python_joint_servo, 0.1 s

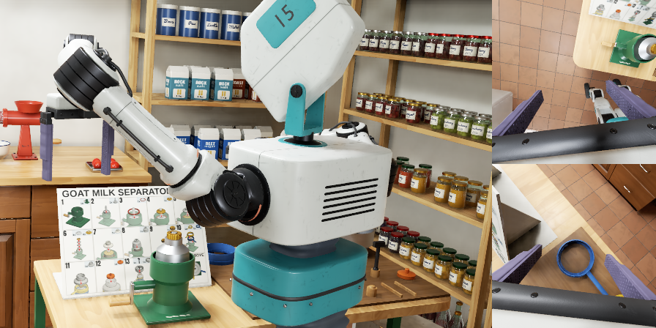R joints 100 46 -117 66 -70 49 -10, 666 -341 962, 41 19 -89, 40 -91 -1, 128. L joints -25 135 42 93 -49 94 -149, 426 310 1208, 0 0 -100, 0 -100 0, 128. Torso joints 407. Base. Camera -799 1010 1530, 70 -69 -20, -69 -72 8
right.servo_j([1.753, 0.805, -2.044, 1.149, -1.216, 0.857, -0.177])
right.gripper.move(0.128)
left.servo_j([-0.439, 2.362, 0.726, 1.626, -0.863, 1.638, -2.605])
left.gripper.move(0.128)
torso.move(0.407)
base.move(0.000, 0.000, 0.000)

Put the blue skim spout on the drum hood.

right.servo_j([1.642, 0.781, -2.050, 1.071, -1.167, 0.755, -0.285])
